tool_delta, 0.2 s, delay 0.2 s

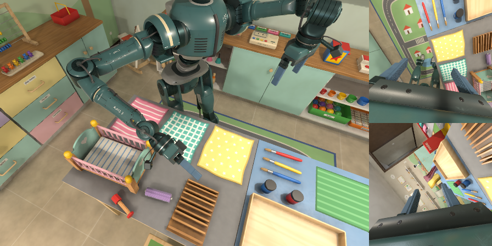R 57 574 218, 75 30 -58, -1 90 44, 55. L 376 426 528, 0 100 0, -82 0 -58, 110. Base. Camera 846, 3 81 59, 100 -4 0

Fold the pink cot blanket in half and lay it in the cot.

R434523531473517522500 L500500500 B500500500
